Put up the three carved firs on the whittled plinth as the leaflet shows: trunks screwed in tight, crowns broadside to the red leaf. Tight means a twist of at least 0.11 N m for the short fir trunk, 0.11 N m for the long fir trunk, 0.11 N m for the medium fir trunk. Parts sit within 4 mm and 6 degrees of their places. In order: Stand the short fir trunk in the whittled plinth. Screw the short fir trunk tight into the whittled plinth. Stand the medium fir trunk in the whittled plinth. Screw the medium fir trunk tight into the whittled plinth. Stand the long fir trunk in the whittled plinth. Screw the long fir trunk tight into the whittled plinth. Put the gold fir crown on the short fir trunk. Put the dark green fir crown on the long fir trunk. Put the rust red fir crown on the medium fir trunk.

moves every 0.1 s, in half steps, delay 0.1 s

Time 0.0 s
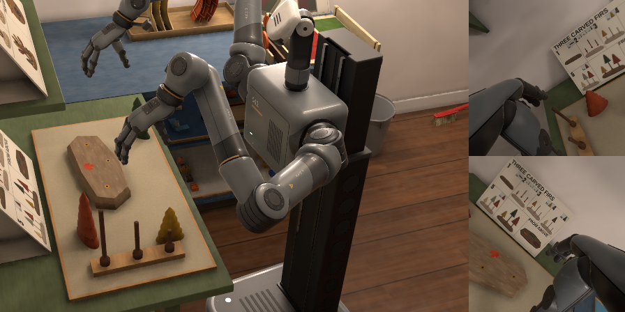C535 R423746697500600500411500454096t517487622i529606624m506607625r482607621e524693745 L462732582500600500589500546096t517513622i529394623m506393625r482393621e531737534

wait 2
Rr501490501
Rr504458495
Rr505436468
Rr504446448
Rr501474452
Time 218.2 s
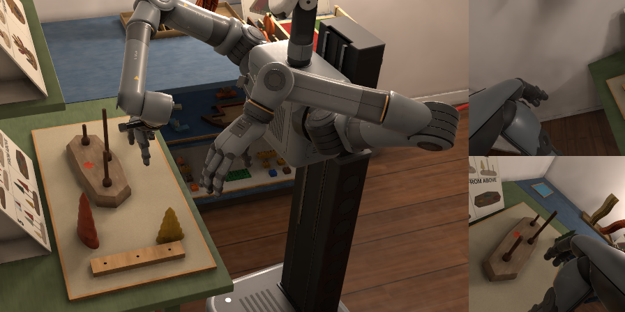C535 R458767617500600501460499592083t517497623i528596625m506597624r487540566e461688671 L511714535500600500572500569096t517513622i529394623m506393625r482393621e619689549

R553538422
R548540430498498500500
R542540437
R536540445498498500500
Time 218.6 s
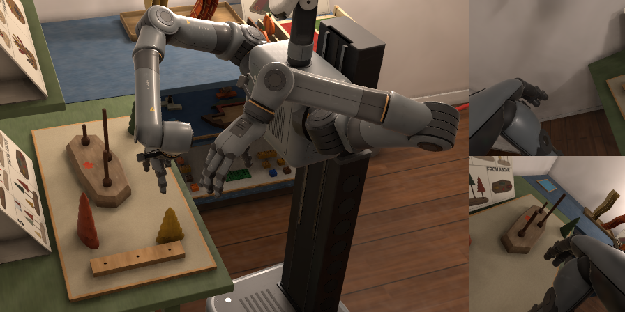C535 R469776600500600501459499591083t517497623i528596625m506597624r487540566e466696653 L511714535500600500572500569096t517513622i529394623m506393625r482393621e619689549

R529540457
R521536469
R513530482
R506522492
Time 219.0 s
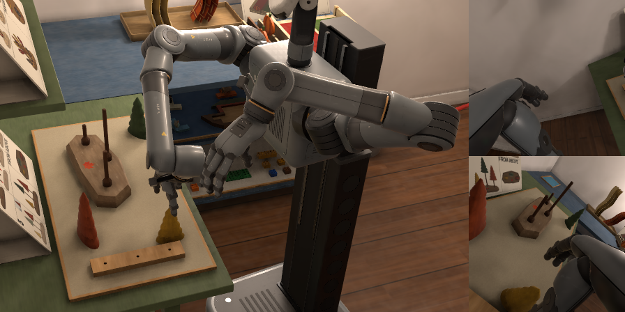C535 R475784591500600501459499591083t517497623i528596625m506597624r487540566e470702645 L511714535499600500572500569096t517513622i529394623m506393625r482393621e619689549

R502512498
hold
hold
hold
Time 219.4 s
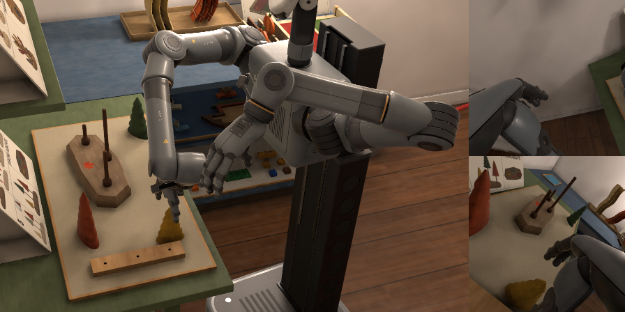C535 R476786591500600500459500591083t517497623i528596625m506597624r487540566e470703644 L511714536499600500572500569096t517513622i529394623m506393625r482393621e619689549

R500518504500510500500t500507500i500495500m500494500
R500538508500520500500t500512500i499489500m500489500
R500548508500518500500t500513500i499489500m500488500
R500548506500514500500t500512500i499489500m500488500
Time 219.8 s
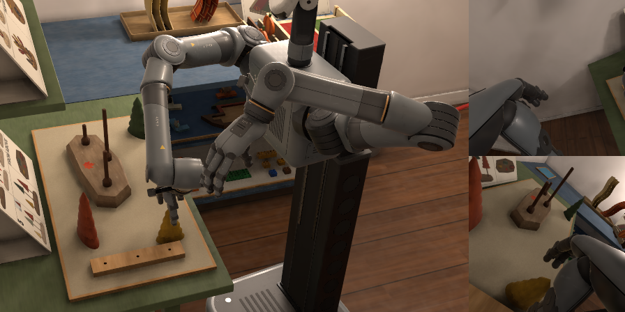C535 R476793592500600500468500595064t517507623i527587625m506587624r487540566e469708644 L511714536499600500572500569096t517513622i529394623m506393625r482393621e619689549

R500538504t500512500i499489500m500488500
R500524502t500511500i499489500m500488500
R500510500t500510500i499488500m500488500
Rt500509500i499487500m500488500
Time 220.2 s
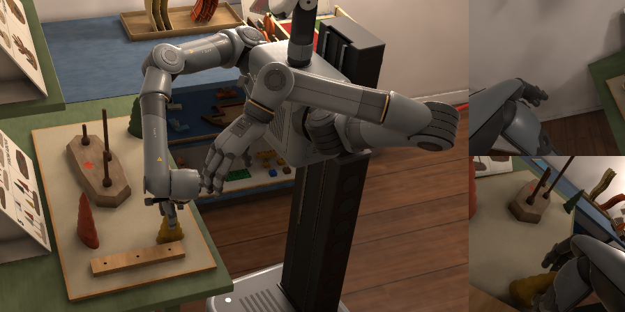C535 R476799592500600500471500596038t517520624i526574625m506573625r487540566e469712643 L511714536499600500572500569096t517513622i529394623m506393625r482393621e619689549

Rt500509500i499487500m500488500
Rt500498500i500495500m500497500
Rt500500499i500501499m500501499
Rt501507498i500501498m500501498r500500497
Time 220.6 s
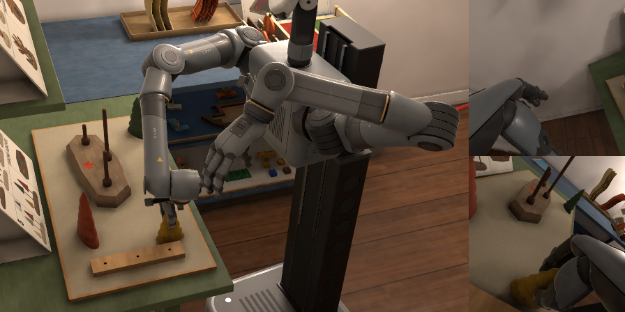C535 R476799592500600500471500596027t517522624i525565625m506566625r487540566e469712643 L511714536499600500572500569096t517513622i529394623m506393625r482393621e619689549

Rt501516497i499493498m500493498
Rr500500497
R500494500t501511498r500500497
R500488500r500500497
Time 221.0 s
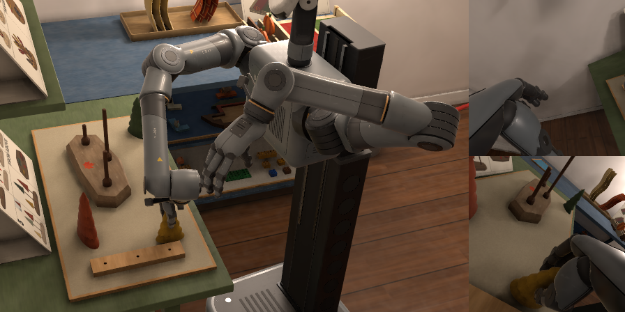C535 R476798592500600500471500596021t517526623i525564624m506564624r487540563e469712643 L511714536499600500572500569096t517513622i529394623m506393625r482393621e619689549

R500478500t501512497i499493498m500493497e502480502
R500470500500498500500r500500497
R500460502500492500500
R500452502500488498500
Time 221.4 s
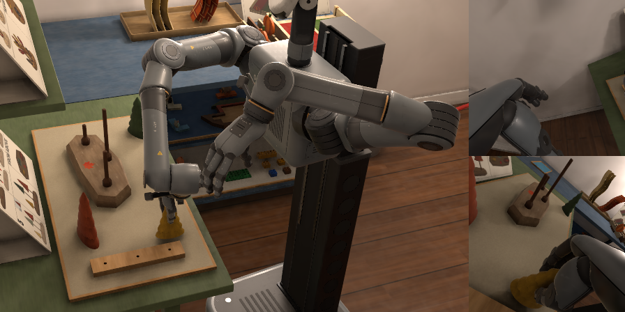C535 R476792593500600500469500595021t517526623i525563624m506564624r487540559e469707644 L511714535499600500572500569096t517513622i529394623m506393625r482393621e619689549

R496440502500484500500m500494498r500501498
R492432504500480500500
R484422509500478500500
R475418515500476500500r500501499
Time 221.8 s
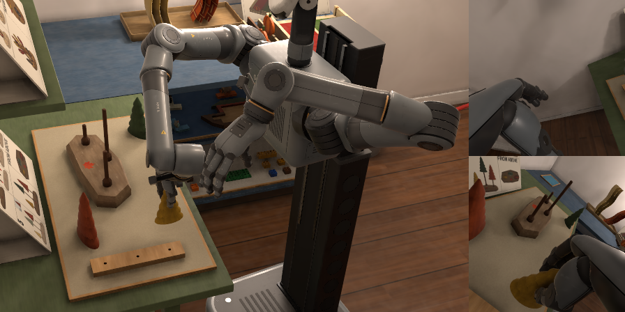C535 R474777593500600500455500590021t517527623i525563624m506564624r487541557e468697649 L511714535499600501572500569096t517513622i529394623m506393625r482393621e619689549

R459418527502474500500e506424546
R445420536502472500500e504424560
R430432544500470500500e491444576
R420450549500470500500
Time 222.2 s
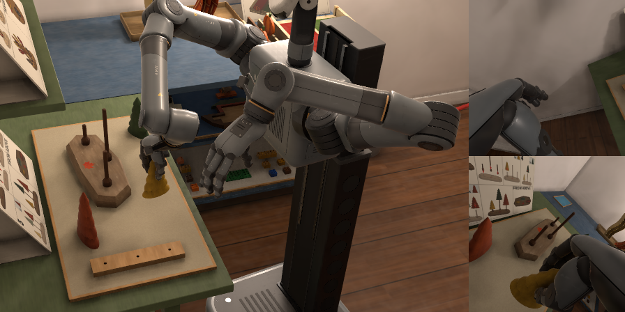C535 R462760601500600500437500578021t517527623i525563624m506564624r487542557e468682662 L512714535499600501572500569096t517513622i529394623m506393625r482393621e619688549

R412466555500470500500
R410478557500470500500
R412482559502472502500
R414482563502470502500
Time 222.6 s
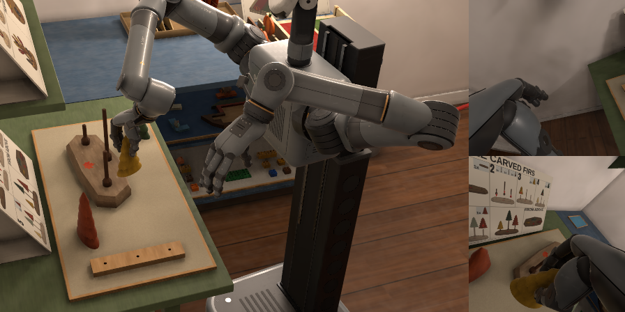C535 R442754613501600500421500562021t517527623i525563624m506564624r487542557e464679682 L511714536499600501572500569096t517513622i529394623m506393625r482393621e619688549

R416484567500470502500
R420484571500470500500
R423484577500470500500
R429484580500472502500
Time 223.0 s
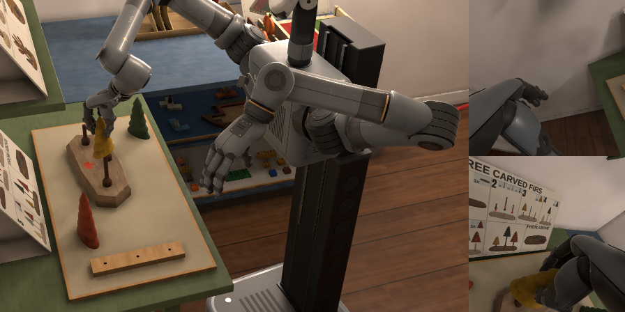C535 R424751629501600500409500541021t517527623i525563624m506564624r487542557e464680703 L511714536499600501572500569096t517513622i529394623m506393625r482393621e619688549

R435484584500472502500
R441484586500470500500
R445484590500470500500
R449484592500470502500
